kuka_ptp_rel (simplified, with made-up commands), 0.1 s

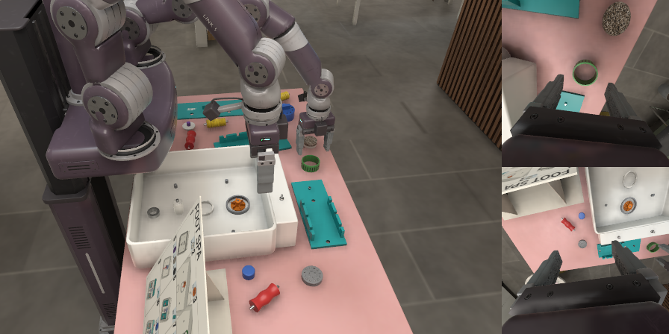R joints 24 -6 30 114 0 41 -24, 325 -306 1113, 1 0 -100, 0 100 0, 94. L joints -15 67 15 60 0 37 -70, 545 58 859, 0 0 -100, 100 9 0, 78. Torso joints 805. Base. Camera 230 -895 1637, 10 75 -66, 99 -13 0

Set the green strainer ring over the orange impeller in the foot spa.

L: PTP_REL {A1 -0.02, A2 0.30, A3 -0.05, A4 -0.24, A5 0.00, A6 0.00, A7 0.01}
